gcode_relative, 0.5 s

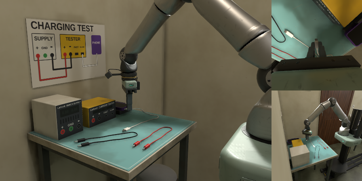R 594 -71 66, 0 0 -100, 73 -69 0, 11. Base. Camera 3 710 341, 57 -80 -20, -82 -58 0

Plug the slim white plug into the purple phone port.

G91 G1 X9.8 Y-43.2 Z-3.7 A0.2 B0.1 C-19.3 S5.3
